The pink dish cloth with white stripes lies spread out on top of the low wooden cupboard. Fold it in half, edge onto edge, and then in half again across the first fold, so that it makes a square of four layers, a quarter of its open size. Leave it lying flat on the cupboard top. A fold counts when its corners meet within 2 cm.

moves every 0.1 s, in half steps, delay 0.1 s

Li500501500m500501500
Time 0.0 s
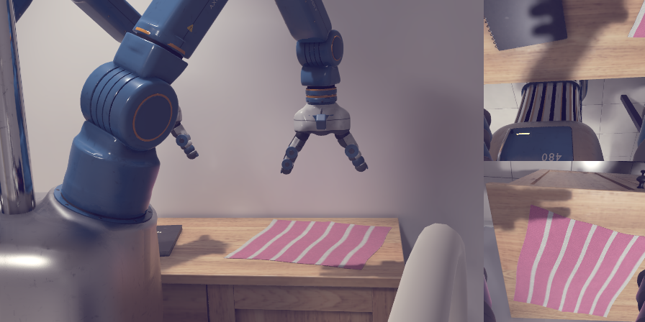C511 R536566577500600500402500518115t500428616i515570617m485570617e502460531 L452563617500600500598500482115t500572616i515429617m485429617e406466572

R493504507500510500500t500505500i500494500m500494500 L497504505500508500500t500495500i500506500m500506500
R483512519500524500500t500511500i500488500m500488500 L494510513500522500500t500488500i500512500m500512500
R473520531500538500500t500511500 L491518526500540500500t500488500i500512500m500512500
R465528543500552500500i500495500m500495500 L486524535500554500500t500489499i500511499m500511499
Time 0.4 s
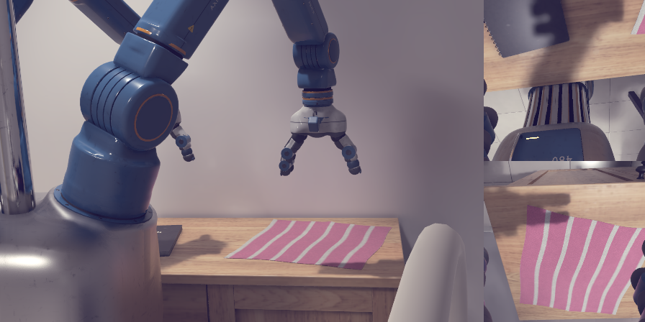C511 R534568580500600500405500530105t500435617i515563618m485563618e502460532 L451565619500600500596500470105t500565617i515437618m485437618e406466573

R460530550502560500500t500506501i500496501m500496501 L485526539500560500500t500490499i500511499m500511499
R458530550502562500500t500501500i500499500m500499500 L485528539500560500500t500489500i500511500m500511500
R458532548500562502500t500504500i500497500m500497500 L485528537500560500500t500488500i500512500m500512500
R458532548500560502500t500513501i500490501m500490501 L485526539500562500500t500488500i500512500m500512500
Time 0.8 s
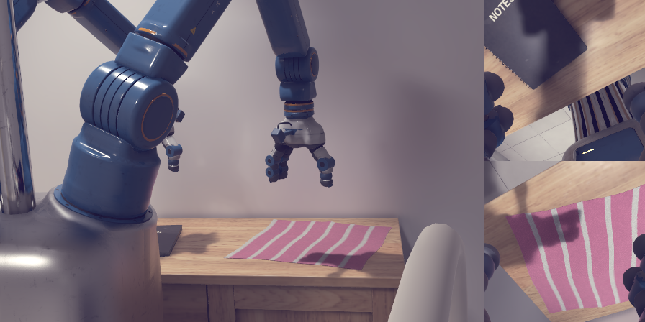C511 R525575591500600500427500569095t500441617i515558618m485558618e501463542 L448571627500600500573500432081t500553616i515449617m485449617e403472581

R458530550502560500500t500501499i500499499m500499499 L485528539500562500500t500489500i500510500m500510500
R458530550502562500500t500507500i500494500m500494500 L485528539500562498500t500494500i500505500m500505500
R458532548500562500500t500495499i500503499m500503499 L485526537500560498500t500499500
R460532548500562500500 L485526539502560500500t500497500i500502500m500502500
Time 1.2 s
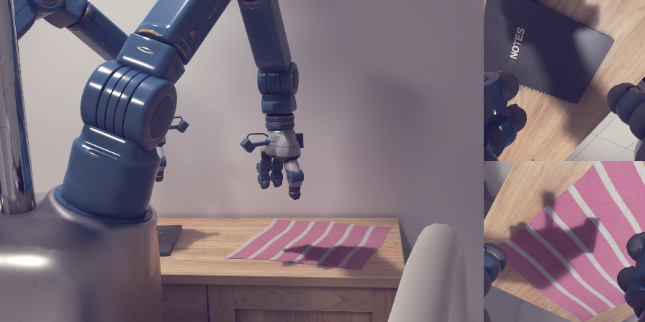C511 R516582602500600501466499594084t500447617i515553618m485553618e497467554 L444577636500600500534499406061t500543616i515459617m485459617e399479590

R460530548502562500500t500495499 L487528539502562500500t500489498i500509499m500509499
R460530548502562500500 L486528537500562500500t500497500i500502500m500502500
R462528546502556500500 L484524535500558500500t500494499i500506499m500506499
R465526541500550500500 L486522533500550500500t500503500i500498500m500498500
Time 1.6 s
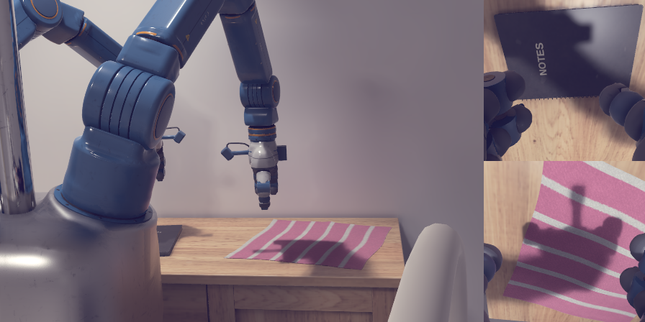C511 R508588611501600501507499600090t500443616i515556618m485556618e489473566 L442583644500600500493500400051t500537615i515463617m485463617e396487597

R473520531500540502500 L490518524500540500500
R482514522502530502500 L495512515500530500500
R490508512502518500500 L496506509500518500500
hold
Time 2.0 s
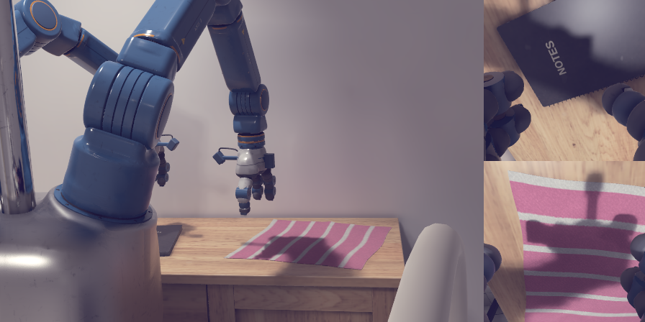C511 R502593619500600502539498592091t500442616i515556618m485556618e483478574 L439587650500600500461499408055t500539615i515462617m485462617e394494601

R498498500
hold
hold
hold
R500532500
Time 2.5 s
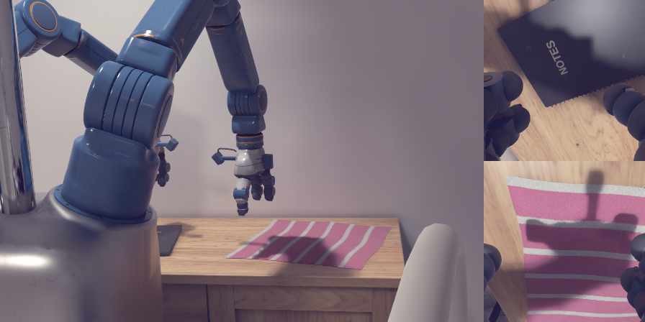C511 R501593620501600502540498591091t500442616i515556618m485556618e482478574 L439587650500600500460500408055t500540615i515462617m485462617e394494601

R500566502
R499582504
R498580502
R498566500500500500500
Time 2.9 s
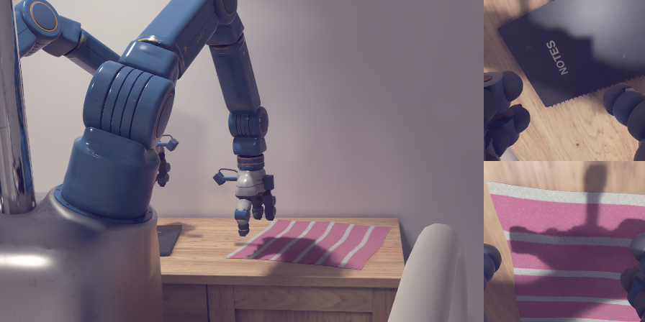C511 R501607620501600501540498592091t500442616i515556618m485556618e484486580 L439587650500600500460500408055t500540615i515462617m485462617e393494601

R500550498
R502532498
R500518500
R500508500
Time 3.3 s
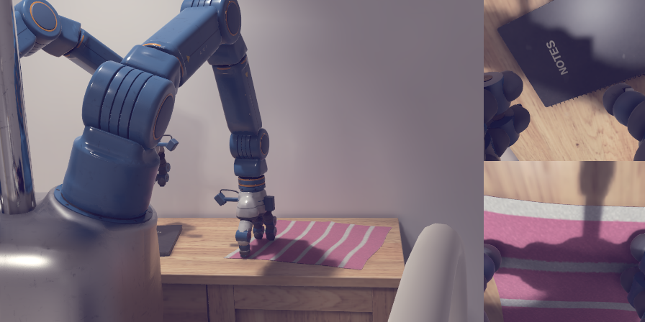C511 R501617620501600501540499592091t500442616i515556618m485556618e485496584 L439587650500600500460500408055t500540615i515462617m485462617e393494601

hold
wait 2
R498504498
R487504496
R472504491
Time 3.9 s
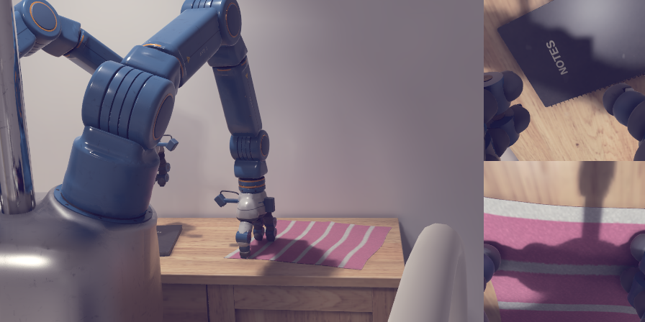C511 R501618620501600501540499592092t500442616i515556618m485556618e485496584 L439587650500600500460500408055t500540615i515462617m485462617e394494601

R451504487
R434504482t500500501
R427504479
R427504479
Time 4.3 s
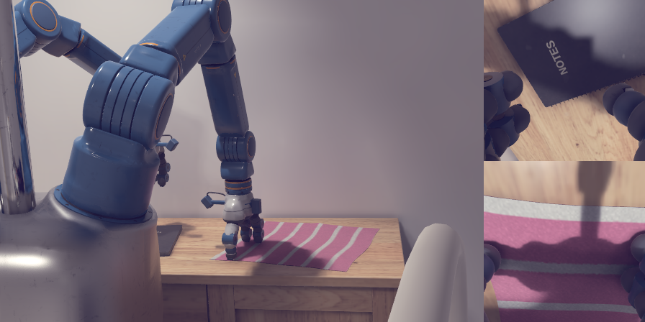C511 R494618619501600501540499592092t500442616i515557618m485557618e480494585 L439587650500600500460500408055t500540615i515462617m485462617e394494601

R427504479
R429504480
R442504484
R461504489
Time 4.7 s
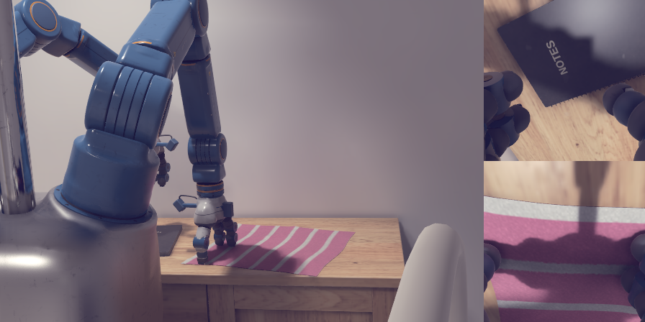C511 R477618614501600501540499592092t500442616i515557618m485557618e469491586 L439587650500600500460500408055t500540615i515462617m485462617e394494601

R480504493
R493500497t500503500i500497500m500497500 L502500500
R500482498t500511501i500491501m500491501 L508504497
R506464499t500521499i500483500m500483500 L517510493
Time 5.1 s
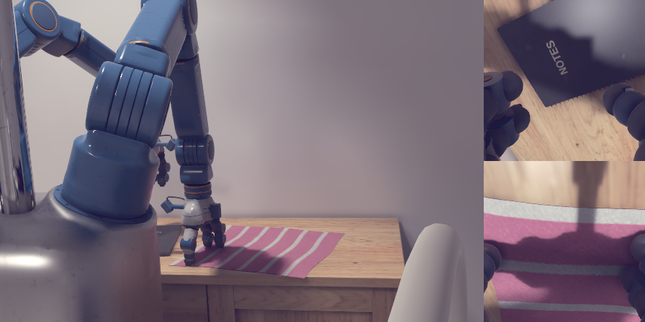C511 R472618613501600501540499592092t500442616i515556618m485557618e466490587 L439587650500600500460500408055t500540615i515462617m485462617e394494601

R526460497t500526497i500479499m500479499 L528518487502500500500
R550468495t500524495i500479497m500479497 L539524481
R560482495t500496499i500502499m500502499 L536522483502500500500
R536494497t500494501i500502500m500502500 L519510492
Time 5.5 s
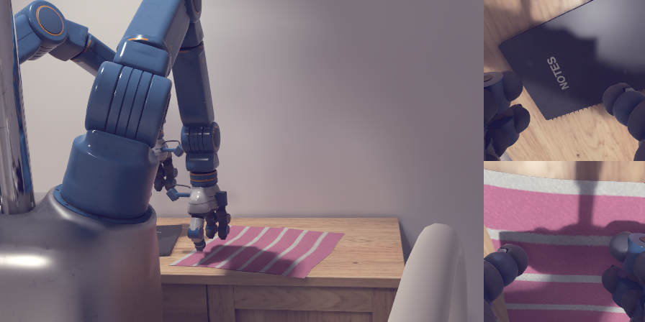C511 R477610612501600501540498592050t500465615i515538617m485538617e470484583 L445591647500600500460500408055t500540615i515462617m485462617e398497601

R508498499t500492502i500503501m500503501
hold
hold
hold
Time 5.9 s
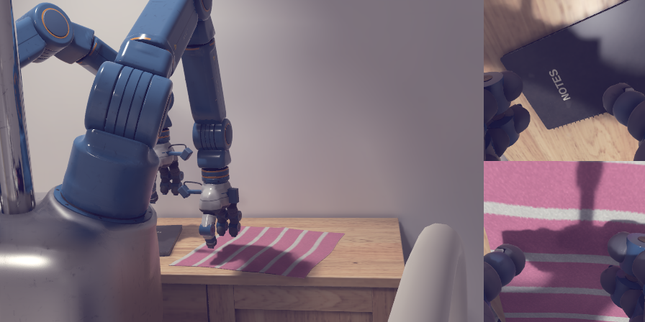C511 R482609612501600501540498592057t500460616i515540617m485540617e473484582 L447592647500600501460501408055t500540615i515462617m485462617e400498600

R524500498 L515508493
R550502497 L530518486
R578504494 L547530477
R596504492 L556534473
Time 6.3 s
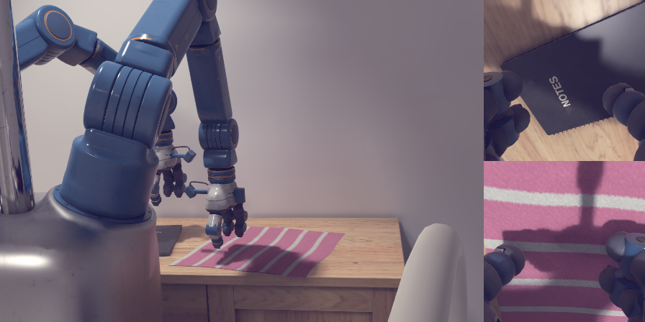C511 R487610612501600501540499592056t500460616i515539617m485539617e477485581 L450594645500600501460501408055t500540615i515462617m485462617e402499600

R602504493 L560538473
R602504493 L560538473
R602504491 L560538471502500500500
R600504492 L560536473
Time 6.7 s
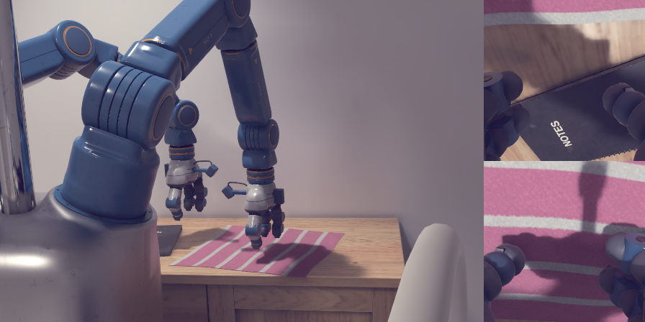C511 R506611611500600501540499592056t500460616i515538617m485539617e492488577 L462601640500600501460501408055t500540615i515462617m485462617e412508597

R590502494 L555534476
R578502494 L545530479
R558502495 L534522484
R540502497 L522514488
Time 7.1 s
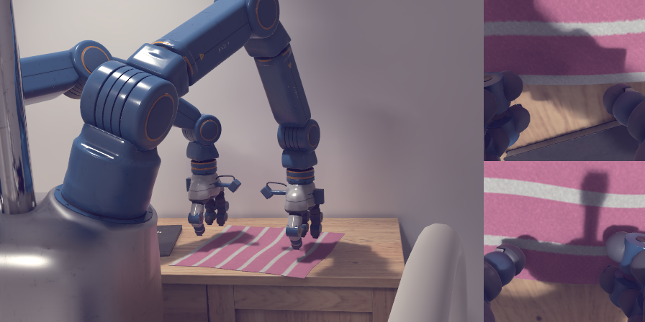C511 R529612609500600501540499592056t500460616i515538617m485539617e503494572 L475610634500600501460501408055t500540615i515462617m485462617e421518593

R520500498 L511506494
R506500499
L500498500
hold
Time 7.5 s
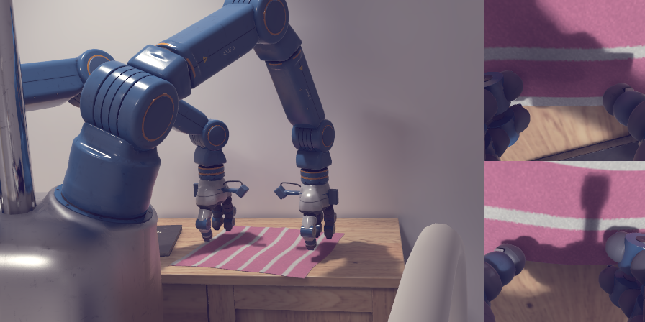C511 R535612608500600501540499592056t500460616i515538617m485539617e506496571 L478612633500600501460501408055t500540615i515462617m485462617e423521592

hold
hold
R498514500 L498516500500502498500
R498530500502500500500 L498532500
R498530500 L500530500
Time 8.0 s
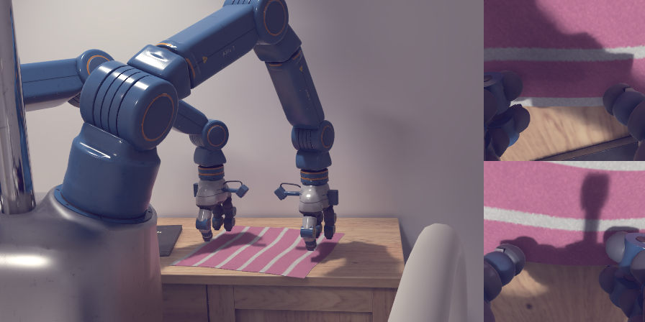C511 R535612609501600501540498592056t500460616i515538617m485539617e506497571 L478612633501600502460502408055t500540615i515462617m485462617e423522592

R498518500 L500518498502500500500
R500506498 L498508498
hold
R500504500 Lt500501501
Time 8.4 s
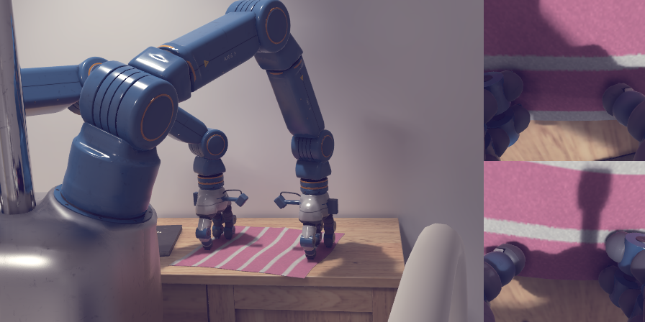C511 R534617609501600502540498592056t500460616i515538617m485539617e507500572 L478617633501600502459502409055t500539615i515462617m485462617e423525592

hold
Lt500501501
R500508500 L500508500
R500510500 L500510500t500502501
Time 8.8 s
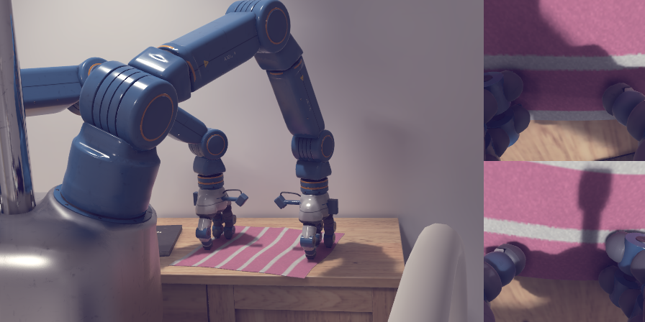C511 R534617609501600502540498591056t500460616i515538617m485539617e507500572 L478617633501600502459502409055t500539616i515462617m485462617e423525592

hold
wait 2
Rt500503500i500498500m500498500 Lt500498500i500502500m500502500
Rt500506499i500495499m500495499 Lt500496500i500503500m500503500
Rt500512497i500490498m500490498 Lt500498500i500502500m500502500
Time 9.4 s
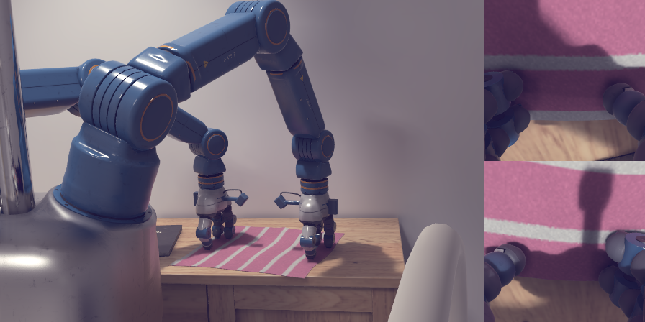C511 R534617609500600501540499592056t500460616i515538617m485538617e507500573 L478617633501600501459502409055t500539616i515462617m485462617e424526592

Rt500517495i500486496m500486496 Lt500495500i500503500m500503500
Rt500517495i500486496m500486496 Lt500490498i500508499m500508499
Rt500513496i500489497m500489497 Lt500498500i500501500m500501500
R500504500t500505500i500495500m500494500 L500508500t500492498i500507499m500507499
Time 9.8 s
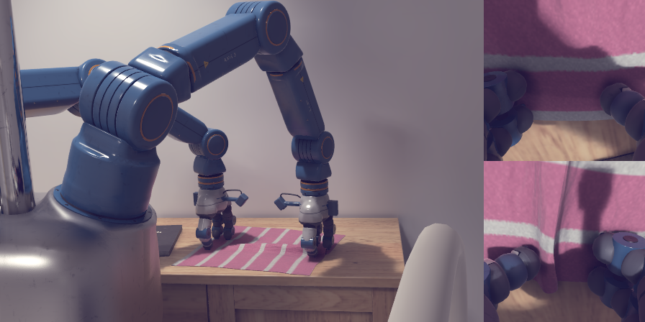C511 R534618608501600502540498592031t500474612i515527615m485527615e507501573 L478617633501600501459501409049t500536615i515465617m485465617e423526592

R500504500t500499502i500499501m500499501 Lt500486496i500512497m500512497
R500504500t500497503i500501502m500501502 Lt500487496i500511497m500511497
R500506500t500495504i500502502m500502502 Lt500492498i500507498m500507498
Rm500503502 L500506500t500499501i500502500m500503500
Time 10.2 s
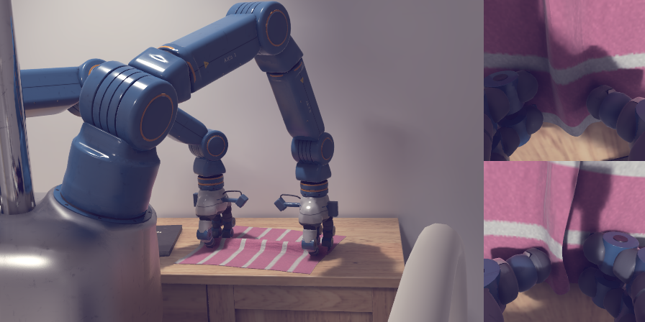C511 R534619609501600502540498592020t500479611i515522615m485522614e507501573 L478618633501600502459502409028t500525612i515474615m485474615e424526592

Rt500495504i500503502 L500506500t500502502i500500501m500500501
Lt500504503i500499502m500499502
Rt500495503 L500508502i500498502m500498502
Rm500502502 Lt500505503
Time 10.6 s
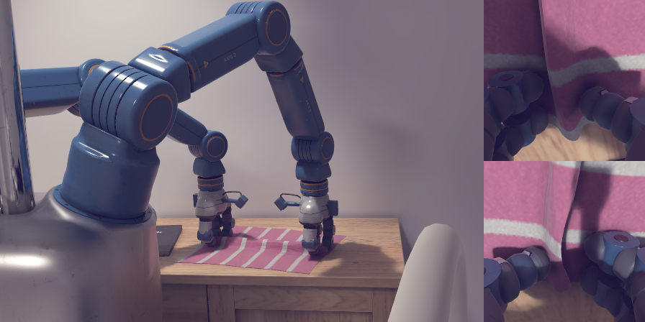C511 R535618609501600502540497592022t500479613i515523616m485523615e507501573 L478618633501600502459502409023t500522612i515476615m485477615e424526592

Rt500493503i500503501m500503502 Lt500505503i500497501m500497501
Rt500491503i500505501m500505501 Lt500507503i500495501m500494501
Rt500489503i500507501m500507501 L500512498t500509503i500494501m500493501
R497508496t500489503i500507501m500508501 Lt500510503i500494501m500493501
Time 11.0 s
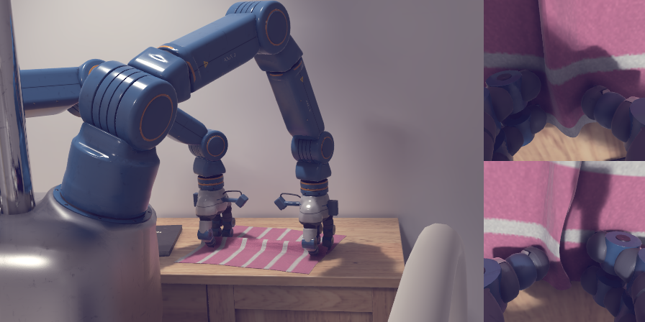C511 R535618609501600503540497592025t500477613i515526617m485525616e507501573 L478618633502600502459503409028t500524613i515473617m485474616e424526592

Rt500488503i500506501m500507501 Lt500511503i500495501m500494501
Rt500488503i500505501m500506501 L499512496t500512503i500495500m500495501
Rt500488503i500503500 Lt500512503i500496500m500496501
Rt500495503i500498500m500500501 L497512496t500506503i500501500m500501501
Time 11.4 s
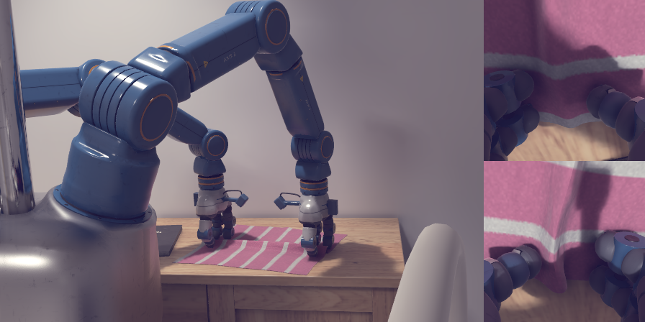C511 R534618609501600502540497592038t500471614i515531617m485531617e507500572 L478618633502600502459503409037t500528614i515469617m485469617e424526592

Rt500502500i500495499m500496499 L497512496t500499500i500505499m500504499
Rt500510497i500489497m500489497 Lt500490497i500512497m500510497
R500510498t500517493i500484494m500484494 Lt500483493i500516494m500516494
Rt500517492i500485494m500485494 L500510500t500483493i500515494m500515494
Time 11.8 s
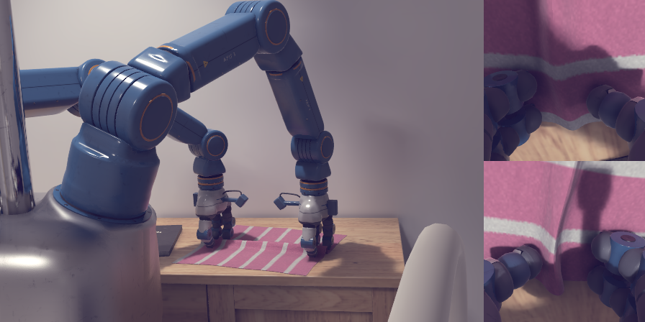C511 R534618608501600502540498592034t500472614i515528617m485529617e507500573 L478618633501600502459502409034t500528614i515472617m485471617e424526592

Rt500513494i500488495m500488495 Lt500487494i500512495m500512495
R500502500t500506498i500494498m500494498 Lt500494498i500507498m500507498
R500502498t500499503i500499502m500499502 L500502498t500501502i500501501m500501501
R500504498t500494505i500503503m500503503 L500504500t500505505i500497503m500497503
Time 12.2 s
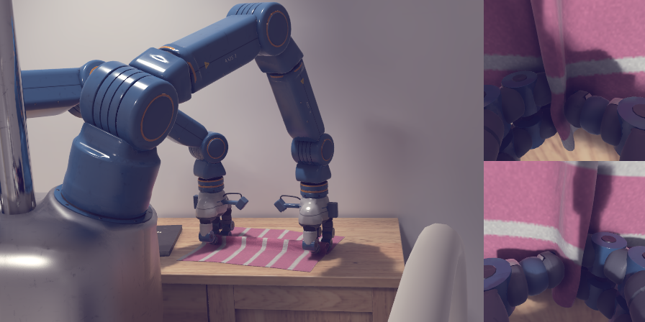C511 R534619609501600502540498592003t500489608i515514611m485515611e507501573 L478619633501600502459502409003t500511607i515486611m485486611e424526592

Rt500494506i500504504m500504504 L500506500t500507506i500495504m500495504
R500506500t500493505i500505504m500505504 Lt500507505i500495504m500494504
Ri500505503m500505503 Lt500507505i500495504m500494504
R500510498t500494504 L500512500t500507504
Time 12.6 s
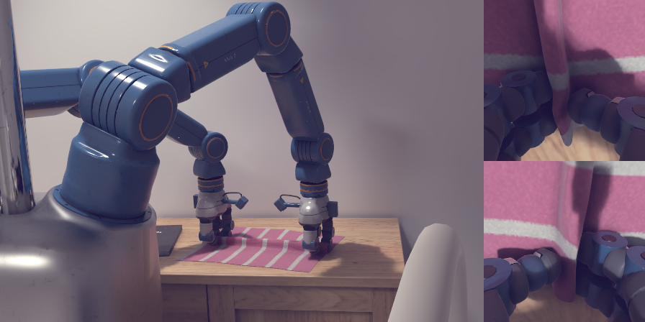C511 R534619609501600503540497592007t500486611i515515614m485516614e507501573 L478619633502600502459503409006t500513610i515484613m485484613e424526591

Rt500493504i500505503m500505503 L500512500t500507505i500495503m500495503
R500510498t500492505i500506503m500506503 Lt500508505m500496503
Rt500491505i500506503m500505503 L500512498t500506504i500496502
Rt500490505i500506503m500505503 Lt500503502i500499501m500499501
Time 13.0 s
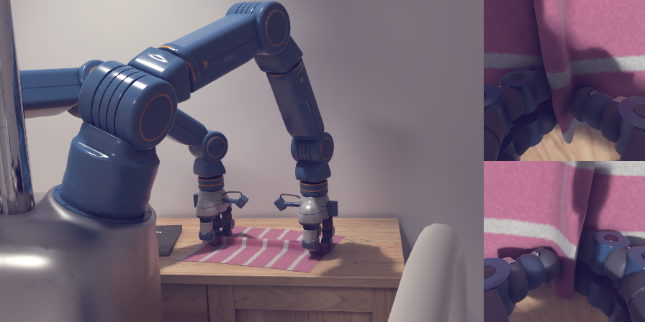C511 R534618609501600503540497591010t500485612i515517615m485517615e507501573 L478618633502600503459503409010t500515612i515483615m485483615e424526591

Rt500489505i500506503m500505503 L497512496t500501501i500501500m500500501
R500510498t500494505i500502503m500502503 Lt500500501i500502500m500501500
Rt500498502i500500501m500501501 Lt500495498i500507498m500506498
R499512496t500506497i500493497m500494497 L500512498t500491495i500510495m500509495
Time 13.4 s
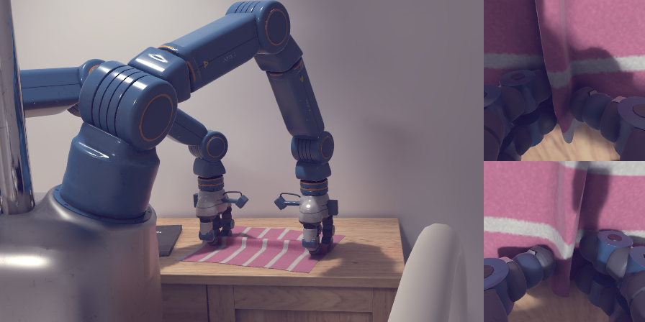C511 R534618609501600503540497591015t500482614i515520617m485519617e507500572 L478618633502600503459503409009t500515612i515483615m485483615e424526592

Rt500513492i500487493m500488493 Lm500508496
Rt500513492i500487493m500487493 Lt500493496i500507496m500507497
R500506498t500512492i500489493m500489494 L498508498t500493496i500507496m500506497
R500502498i500493496 Lt500493496i500507497m500506497
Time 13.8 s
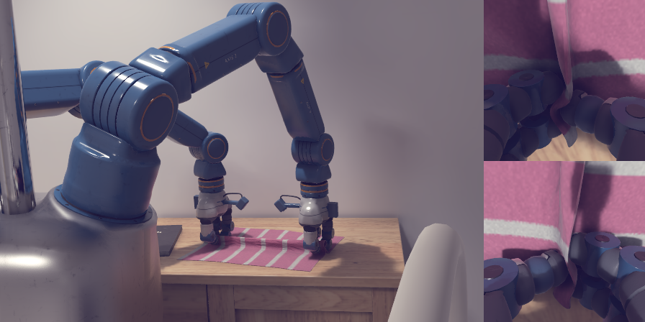C511 R534619609501600502540498592000t500491609i515511613m485511612e507501573 L478619633501600502459503409000t500509609i516490612m485490611e424527591

R500504500t500506496i500494496m500494497 L498508498
R500506500 Lt500493496i500507497
Lm500507496
R502508500t500506496i500493497 Lt500493495
Rm501494497 Lt500492495i500507496
Lm499508496
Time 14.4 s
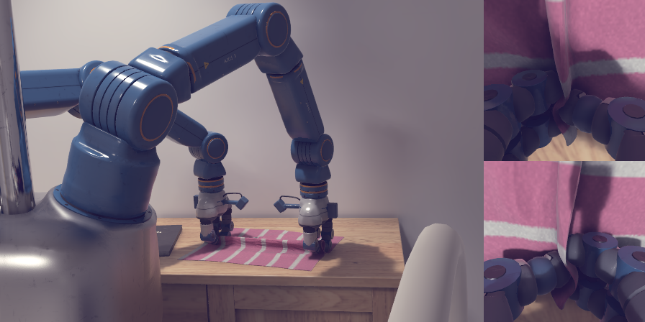C511 R534619609501600503540497592000t500493608i515508612m484508611e507501573 L478619633502600503459503409000t500508609i516492612m485490612e424527591

Rt500507496 Li500508495
Ri500493496 Lt500492494
hold
Rt500508495m501493496
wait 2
R500502498t500506496i500494497m501495497 L498504498t500493495i500507496m500507496
R500494498t500498501i500501501m501501501 L498496498t500501500i500499500m499500500
R502494500t500488505i500509504m501509504 L500494500t500511505i499491504m500492504
